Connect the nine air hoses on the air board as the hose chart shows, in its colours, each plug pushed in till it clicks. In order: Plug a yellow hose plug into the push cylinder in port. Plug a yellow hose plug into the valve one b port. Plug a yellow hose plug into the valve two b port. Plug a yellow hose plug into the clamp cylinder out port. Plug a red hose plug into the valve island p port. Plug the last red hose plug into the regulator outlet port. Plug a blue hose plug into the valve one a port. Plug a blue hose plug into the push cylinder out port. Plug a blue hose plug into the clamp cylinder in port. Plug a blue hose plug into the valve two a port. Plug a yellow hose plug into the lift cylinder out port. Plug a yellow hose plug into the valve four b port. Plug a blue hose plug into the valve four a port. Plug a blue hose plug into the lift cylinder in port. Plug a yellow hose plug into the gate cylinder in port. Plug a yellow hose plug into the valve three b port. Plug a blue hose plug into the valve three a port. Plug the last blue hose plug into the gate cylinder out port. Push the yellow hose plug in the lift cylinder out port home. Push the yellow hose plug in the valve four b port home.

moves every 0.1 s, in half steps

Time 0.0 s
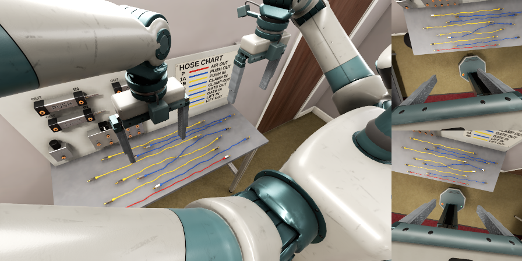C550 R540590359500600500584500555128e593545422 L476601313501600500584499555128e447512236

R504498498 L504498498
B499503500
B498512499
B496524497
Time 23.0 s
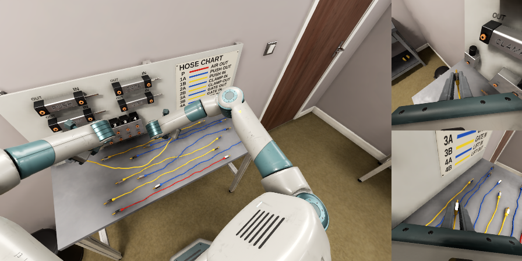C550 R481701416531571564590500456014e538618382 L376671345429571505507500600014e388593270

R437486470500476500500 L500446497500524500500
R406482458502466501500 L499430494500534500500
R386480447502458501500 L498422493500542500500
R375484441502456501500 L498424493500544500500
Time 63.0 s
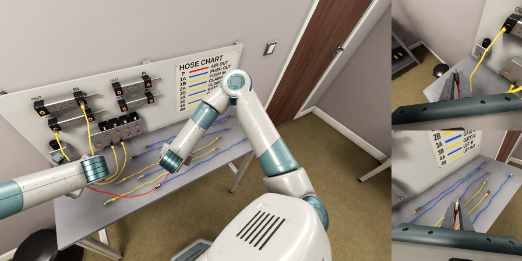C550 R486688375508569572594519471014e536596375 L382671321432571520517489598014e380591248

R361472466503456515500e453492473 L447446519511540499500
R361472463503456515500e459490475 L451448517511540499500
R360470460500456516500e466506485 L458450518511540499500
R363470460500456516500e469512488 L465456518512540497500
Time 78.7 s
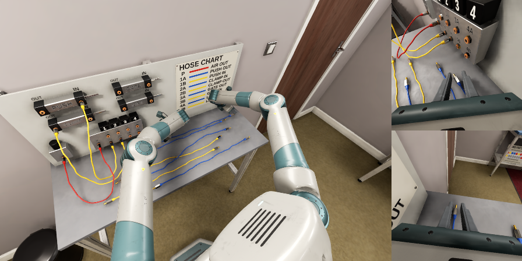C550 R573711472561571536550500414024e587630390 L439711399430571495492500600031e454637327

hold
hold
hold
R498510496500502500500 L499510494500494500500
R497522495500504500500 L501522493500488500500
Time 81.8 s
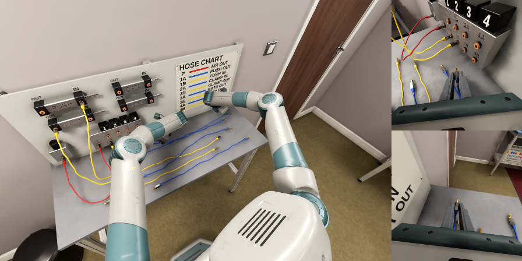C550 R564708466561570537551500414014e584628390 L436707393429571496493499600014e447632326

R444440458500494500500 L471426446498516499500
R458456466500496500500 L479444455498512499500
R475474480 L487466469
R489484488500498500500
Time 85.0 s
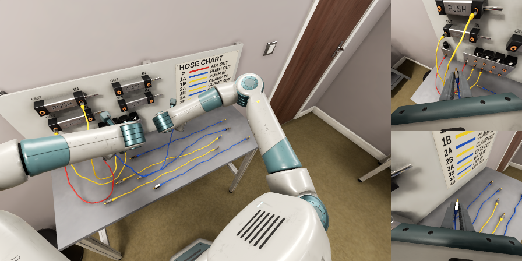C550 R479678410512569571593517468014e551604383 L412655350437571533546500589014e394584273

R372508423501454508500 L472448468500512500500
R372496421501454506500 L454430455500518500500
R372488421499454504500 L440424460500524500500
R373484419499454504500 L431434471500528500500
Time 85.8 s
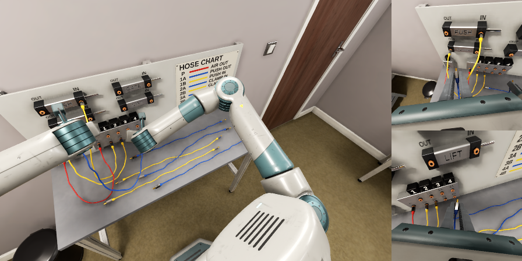C550 R437676384470568567595523518014e531604375 L393639344450571549569500572014e381586242

R378496418498454509500 L442476518502532501500
R376500424498454506500 L439474515502530501500
R374510443500458500500 L433468508502528501500
R378524467504464495500 L427460498502524501500
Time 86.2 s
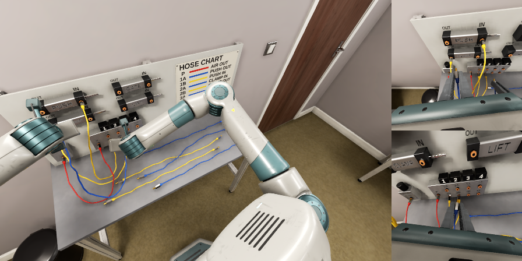C550 R417677372454568557588525541014e523606371 L382635346458571557581500559014e377592231

R398544500505474494500 L435458494500520500500
R419558525505484494500 L448460494500518500500
R449554536 L467470499502514501500
R471540533 L480480502
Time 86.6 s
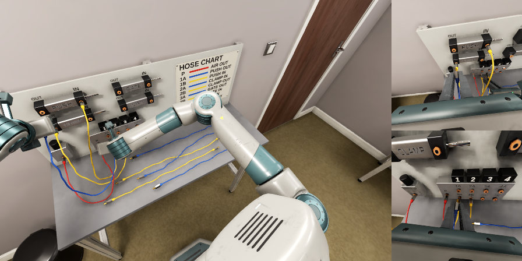C550 R403686375452569554585521549014e513614367 L373629345464571561586500551014e375595224

R489522520 L493490502502504501500
L500494500
hold
hold
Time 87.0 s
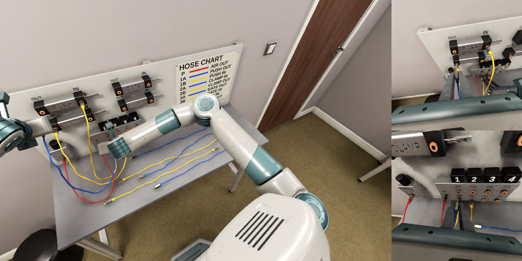C550 R402688377451569554584521549014e513616367 L372629345465571562587500550014e374596223

hold
L503498500
hold
R504498501 L504498501
R506498502 L509496502
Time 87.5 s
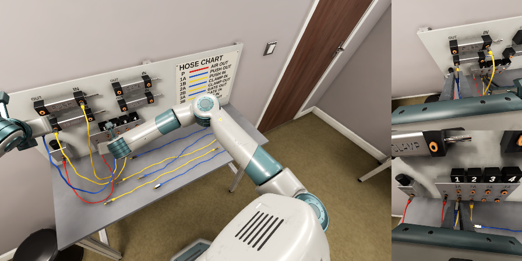C550 R402688377451569554584521549014e512616367 L372629345465571561587500550014e374596223

R506498502
R506498502
hold
hold
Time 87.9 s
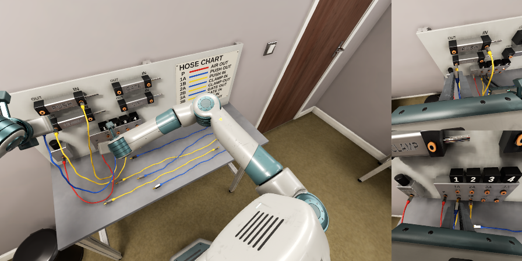C550 R403688377451569554584521549014e513616367 L373628346465571561587500550014e375595224

L503498500
hold
R499496504
R490492515498500499500
R484492523
R482494526
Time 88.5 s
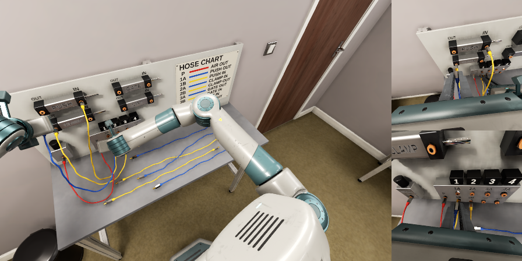C550 R401687379452569554585521549014e512617367 L373629346465571561587500550014e375595224

R486496524
R491496518
R494496513
R496496512
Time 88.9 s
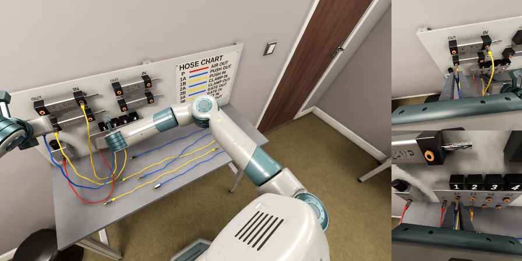C550 R399687383452569553585521549014e511618366 L373629346465571561587500550014e375595224

R498498509
R499498507
hold
hold
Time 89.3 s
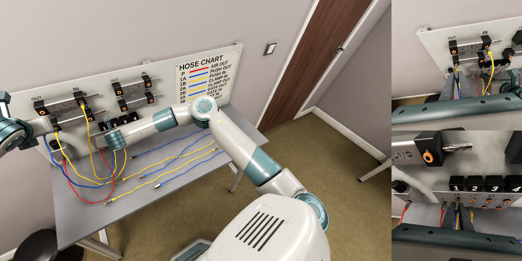C550 R398687384452570553585521549014e511618366 L373629346465571561587500550014e375595224

R497496510
R492498519
R490498525
R489498527
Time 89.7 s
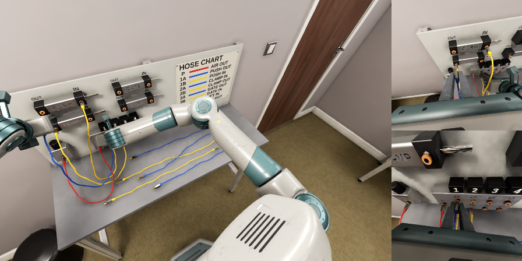C550 R397687385452570553585521549014e511619366 L373628346465570562587500550014e375595224

R490498525
hold
hold
hold
R497498513
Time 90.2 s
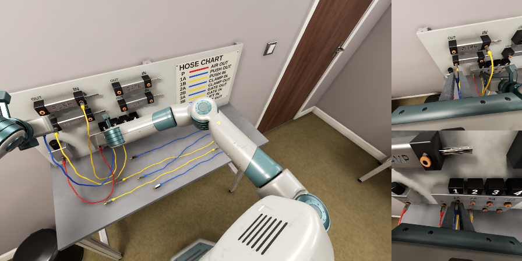C550 R397687386453571552585521549014e510619366 L373628346465570562587500550014e375596224

R500498510503500502514
R500498510503500502513
hold
hold
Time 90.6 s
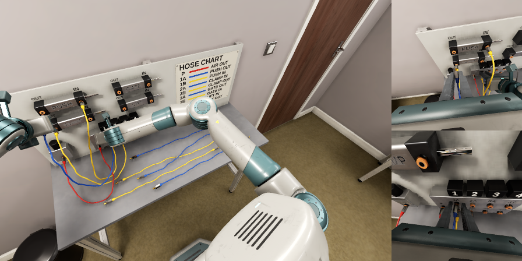C550 R396688388452570553585521549027e510619366 L372629347465571561587500550014e374596224

R507490491 L508492493500502500500
R514482486502500501500 L505494497
R522470476e507474501
R537450463502502501500
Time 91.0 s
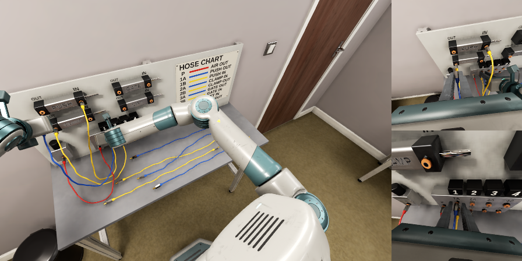C550 R398686386452569554584521549027e511617366 L373628346465571562587499549014e374596224

R551434452502504501500 L502498504
R564422446501510498500 L501496511
R574424449502516494500 L497494523
R582440468503522492500 L484496536
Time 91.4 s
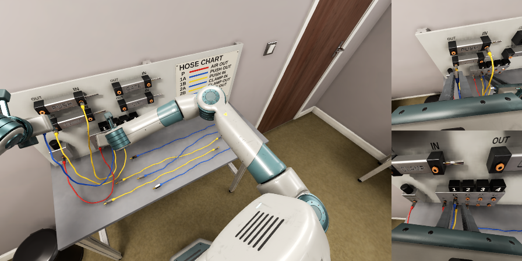C550 R407675378454569556587520546027e516607367 L372628348466571562587499549014e375595225

R587460490502526491500 L472500544e506494541
R575478506502524491500 L471502543
R557488512502518494500 L480502535
R535492507 L489500520
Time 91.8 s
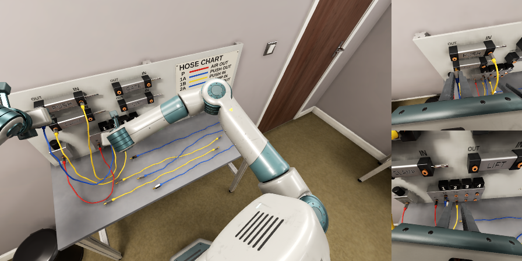C550 R418670378464569562592516535027e519600366 L368629355466571561587499549014e375594231

L497498508
hold
hold
R503498500
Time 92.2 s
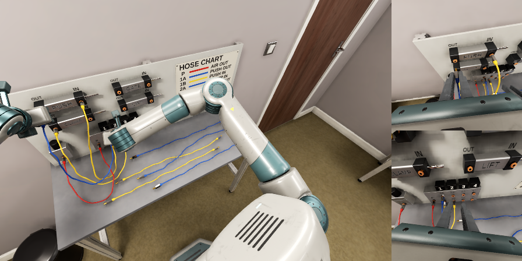C550 R420669378466569564593515533027e519600367 L367629356465571562587499549014e375595231

hold
L501498506
L495496516497498500500
L489494527
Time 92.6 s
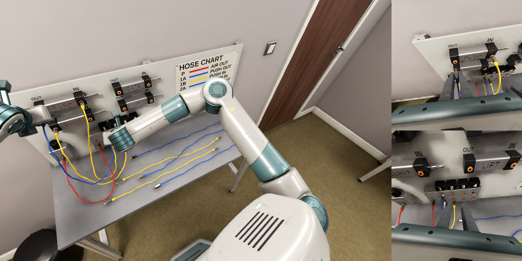C550 R420669378466569564593515533027e519600367 L366629357465571561587500550014e376594233

L488494531
L488494528
L491494521
L493496515
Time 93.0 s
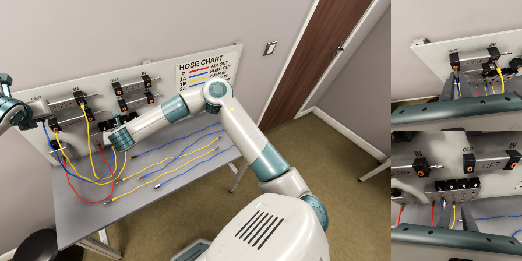C550 R420669378466569564593515533027e519600367 L364629362465572560587500550014e377594237

L496496512
L497496510
L498498509
hold
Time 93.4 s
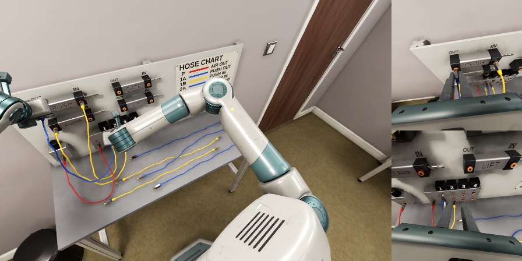C550 R420669378466569564593515533027e519600367 L363628363465572560587500550014e377594239

hold
L496498512
L492498517
L488498521
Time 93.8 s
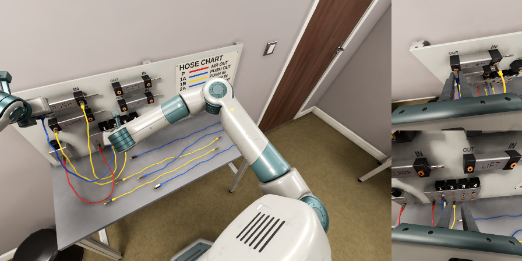C550 R420669378466569564593515533027e519600367 L362628364465572560587500550014e377594240

L486498524
L487500523
L488500521
hold
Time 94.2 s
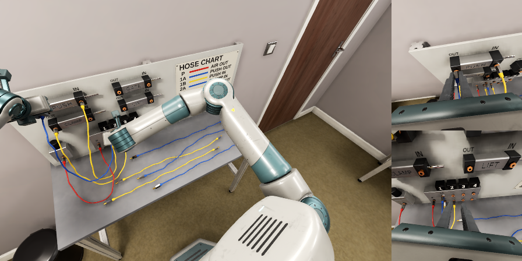C550 R420669378466569564593515533027e519600367 L362628365466573559587500550014e377594242

hold
L494498511
L497498507505500504515
L497498507503500502513
hold
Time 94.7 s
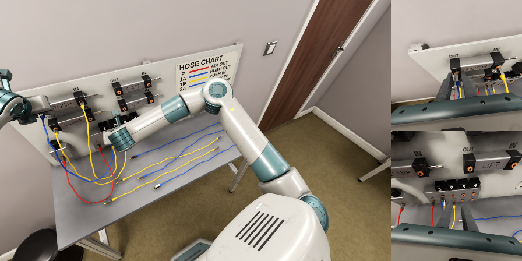C550 R420670379466570563593515533027e519600367 L360629367466572560587500550027e377594243

L505496494502500501500
R508494496500502500500 L509488489
R524500509500504500500 L515478481
R544510528500510500500 L522464472502498501500
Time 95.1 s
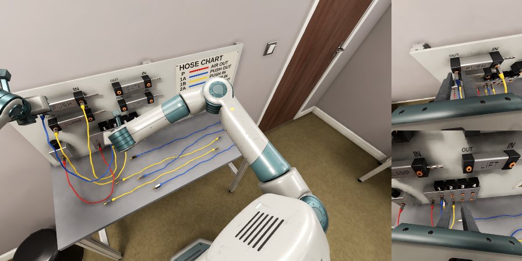C550 R421670379467569564594515532027e519600367 L361627365465572560587500550027e377594241

R577520548499516502500 L540448460502492501500e509470476
R603526560499524502500 L559438452502486501500e515458478
R620530565499528502500 L581450452500476500500e524450496
R626532567500530500496 L601472457500468500496e531448519
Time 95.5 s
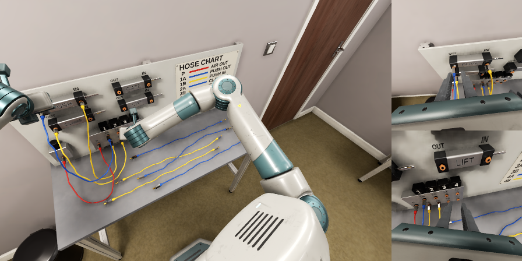C550 R437674389475570567597516520027e528600373 L371619358460571558582500557027e379588237

R626534570500530500500 L613504467500462500500e538448546
R626536570500530497500 L620528478500458500500e544448566
R625536571500530497500 L622546482500456500500
R626534570500530497500 L622558485500456500500
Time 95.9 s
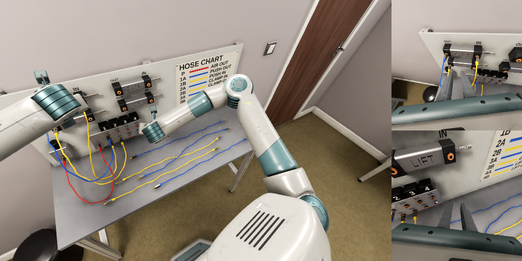C550 R457680401487570570599515504023e540603379 L390624354447571547566500575023e386579245

R626532570501530496500 L612566487498456499500
R624530569501532496500 L602574491498456499500
R626532567499534494500e561514520 L588584499498456499500
R627534568498536493500 L576594507500458500500
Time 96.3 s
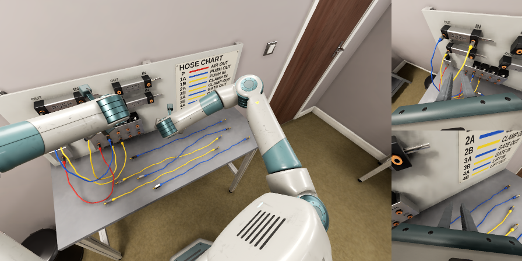C550 R477686412501570571598513486023e551606383 L406636354438571533546500589023e395575263

R627534568499540492500 L563600514500458500500
R626534567499542492500 L552604521500458500500e567538625
R625534564498544493500 L542608528500458500500e566550622
R627534563496544492500 L532612533500458500500
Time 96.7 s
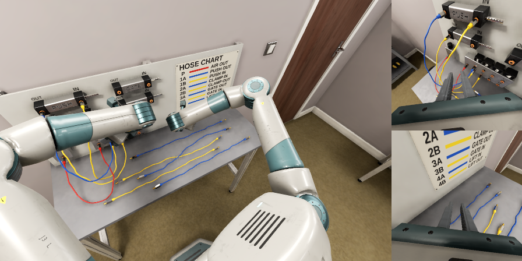C550 R497692424520570568593509463023e560609386 L414654358432571517523500597023e406580283

R627534563496544492500 L527614540500458500500
R624536563496544492500 L523614544500458500500
R621536566496544492500 L521614547500458500500
R621536566498542493500 L523616549500458500500
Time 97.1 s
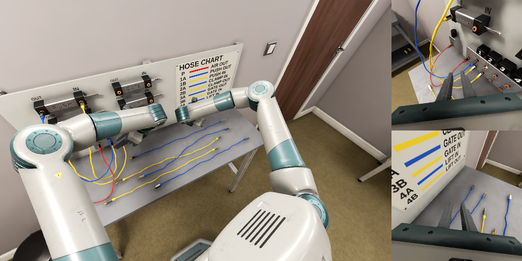C550 R517698436539571559581504441023e568614388 L418673366430571499499501600023e415593301

R623536565497540495500 L527616547502458501500
R625538561498538496500 L529614544502458501500
R625538559498536496500 L529616541502458501500
R622538559498534496500 L526618538503458500500
